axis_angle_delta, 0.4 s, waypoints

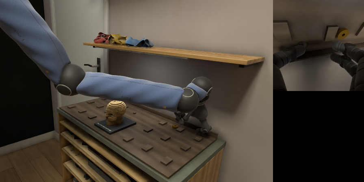R 753 -698 38, 48 18 -86, 19 93 31, 60, tips 0 -43 167, 15 40 169, -15 40 169. Base. Camera -102 -880 441, 84 47 -28, 50 -86 4

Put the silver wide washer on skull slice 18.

position: -0.7 -1.3 -0.2; rotation: -0.10 -0.52 -0.85 0.1; gripper: 6.4; thumb: 0.0 -0.3 0.1; index: 0.0 0.0 0.0; middle: 0.0 0.0 0.0
base: 0.1 0.0 0.0
